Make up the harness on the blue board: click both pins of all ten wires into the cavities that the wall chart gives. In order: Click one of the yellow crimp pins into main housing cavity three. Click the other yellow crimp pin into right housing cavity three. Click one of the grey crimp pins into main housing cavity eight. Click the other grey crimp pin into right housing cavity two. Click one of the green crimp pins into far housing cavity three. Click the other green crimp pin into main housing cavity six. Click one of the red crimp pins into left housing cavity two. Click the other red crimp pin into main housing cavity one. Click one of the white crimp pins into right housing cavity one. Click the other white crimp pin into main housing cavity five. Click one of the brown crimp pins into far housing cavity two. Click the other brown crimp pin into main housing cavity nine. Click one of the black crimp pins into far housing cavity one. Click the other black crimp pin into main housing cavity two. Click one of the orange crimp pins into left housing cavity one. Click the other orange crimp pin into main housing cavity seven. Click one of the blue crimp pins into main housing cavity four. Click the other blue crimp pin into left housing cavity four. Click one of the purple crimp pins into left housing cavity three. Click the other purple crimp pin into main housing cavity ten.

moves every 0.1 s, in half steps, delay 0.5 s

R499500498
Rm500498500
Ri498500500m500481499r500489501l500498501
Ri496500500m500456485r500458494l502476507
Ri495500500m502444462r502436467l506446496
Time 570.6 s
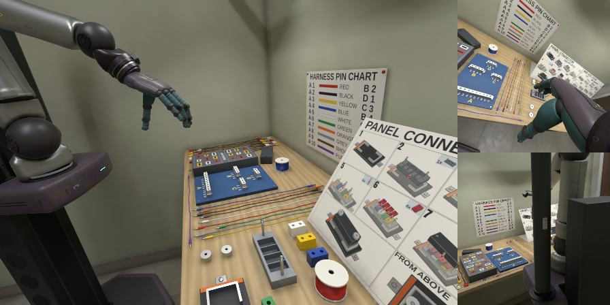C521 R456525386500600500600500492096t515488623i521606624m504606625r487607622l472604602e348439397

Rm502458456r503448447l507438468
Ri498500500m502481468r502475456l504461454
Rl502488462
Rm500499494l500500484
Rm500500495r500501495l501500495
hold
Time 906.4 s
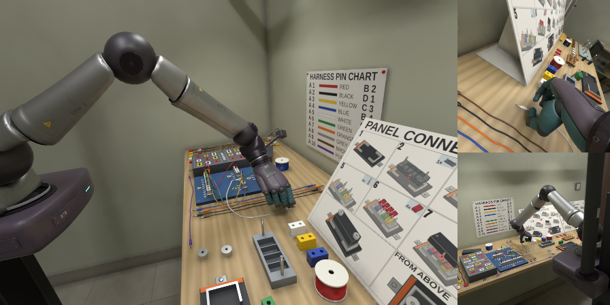C521 R530593381522597507529500404006t518532606i518562608m506543574r490540566l479539560e451486368

R499522498
R499516498
R499512498
Re506510493
R497508499
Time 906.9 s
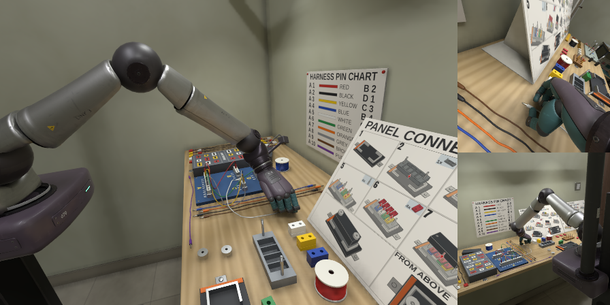C521 R533599382521597507534500406006t518532606i518562608m506543574r490540566l479539560e453491369

Rt500504500i501495500
hold
R497508499
Rt500502501i500496501
Ri500496501
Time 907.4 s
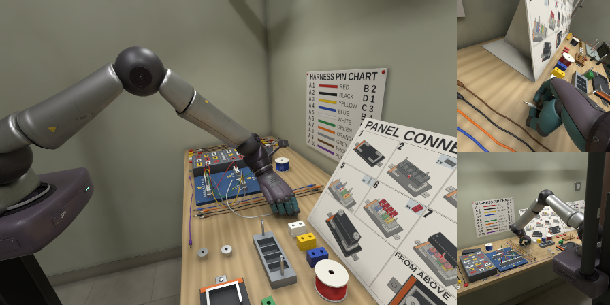C521 R533601382522597507534500406005t517532606i518562608m506543574r490540566l479539560e454493369

Rt500502501i500496501
Rt500497500i501496500
Rt500502499i500497499m500500499l500500499
Ri500498498m500500498r500500499l500500498
R496508502t500504499i500498499m500500497r500500498
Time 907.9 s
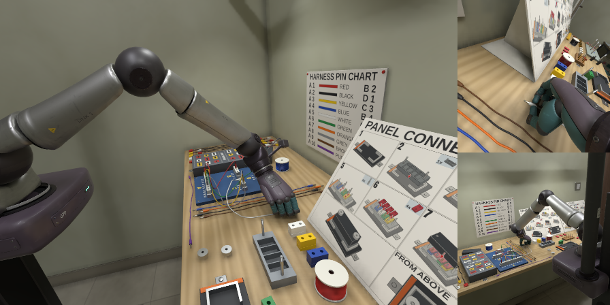C521 R533601382522597507534500406000t518536605i519557607m506544574r490540566l479539560e454493368

Rl500500498
Rr500501498
hold
R497500499
R497492499
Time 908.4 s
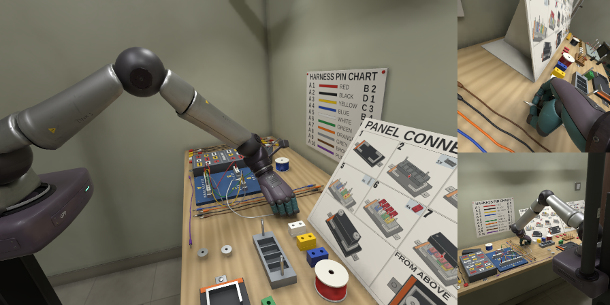C521 R533601382522597507534500406000t518536605i519554607m506544573r490540565l479539559e454493368

R497484499
R497476499m500500499
R497466499t500503499i501496498l501501499
R497464499t500504499m500500498r500500499
R497472499t500505498i501495497m500500497r500500497l501501498
Rt501506498i501494497m500500497l500500498
Rt501506497m500500497r500500497l500500498
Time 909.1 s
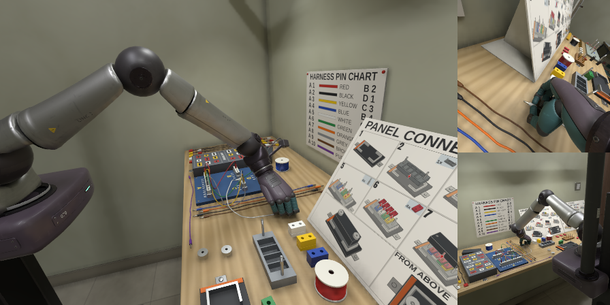C521 R533601382521597507534500406000t518537605i519554608m506544571r490541563l478539557e454493368

Rt500507497i501493496m500500497r500501497l500500498
Rt500508496i501492495l500501498
Rm500501498r499501498l500501498
hold
Rt501508496m500501498r500501498l500501498
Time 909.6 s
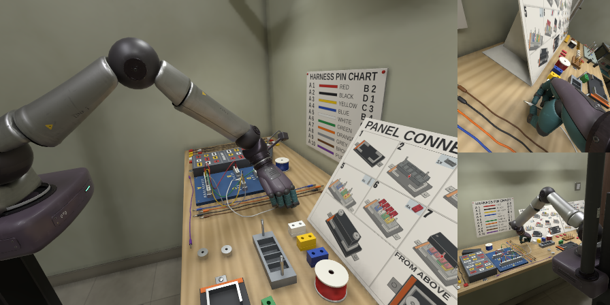C521 R533595382521597508534500406000t518537606i519554608m506544568r490541561l479540555e452489368

R496480500497494499500
R489448505495482498500
R484418508489470496500
R480402509483462497500e455424490
R477402511479458497500
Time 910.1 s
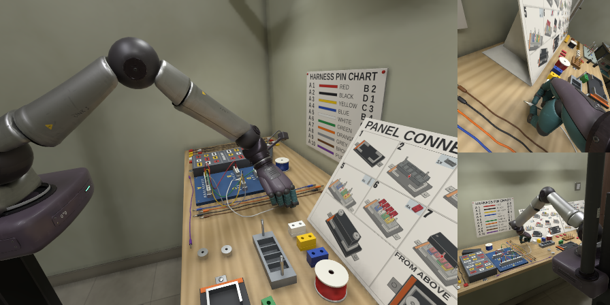C521 R533595382521597507534500406000t518537606i519554608m506545565r490542557l478541552e452489368

R473404513475456499500
R463414520473458499500
R448428531471458500500
R434448538470460501500
R422468546469462504500
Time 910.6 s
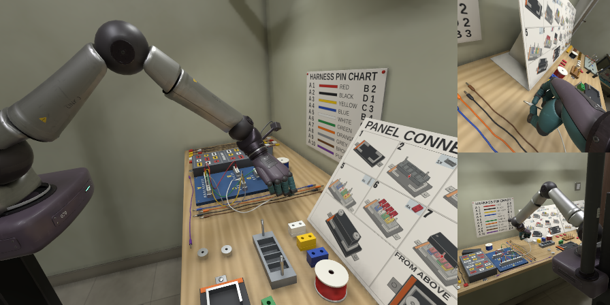C521 R532587383522597506544496410000t518538606i519553608m506545563r490543556l478542551e447479367

R417482548467464505500
R416490551465466506500e468480531
R416494551463468506500
R414494552462470509500
R414494552463470511500
